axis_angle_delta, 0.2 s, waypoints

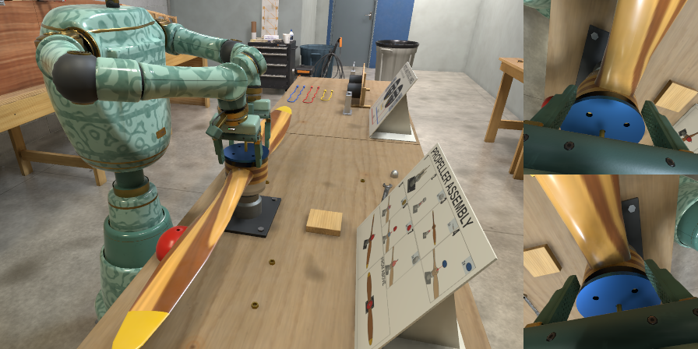R 491 -226 1053, 2 23 -97, -100 1 -2, 87. L 484 -120 1055, 4 -17 -98, 99 13 1, 87. Base. Camera 754 -1036 1433, -22 87 -44, 97 25 0

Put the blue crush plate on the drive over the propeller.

right position: -0.1 0.1 -0.2; rotation: 0.33 0.33 -0.88 1.1; gripper: 8.7
left position: 0.1 -0.1 -0.2; rotation: -0.24 0.13 -0.96 1.4; gripper: 8.7
base: 0.0 0.0 0.0
